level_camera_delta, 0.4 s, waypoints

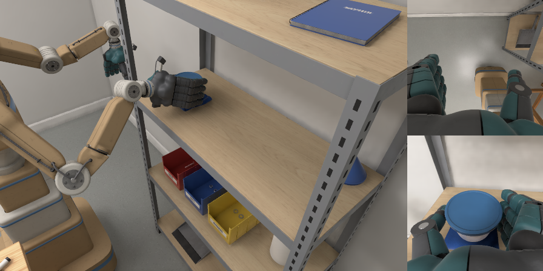R -62 613 1027, 71 29 64, 67 0 -74, 118, tips 0 -73 181, 43 70 184, 14 70 184, -14 70 184, -43 70 184. L -449 822 1457, 0 100 0, 61 0 -79, 156, tips 0 97 180, 43 -93 183, 14 -93 183, -14 -93 183, -43 -93 183. Camera 1718, 0 65 76, 100 0 0

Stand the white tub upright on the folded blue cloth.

R499497498500500500511t500492500i500508500m500508500r500508500l500508500 L500500500
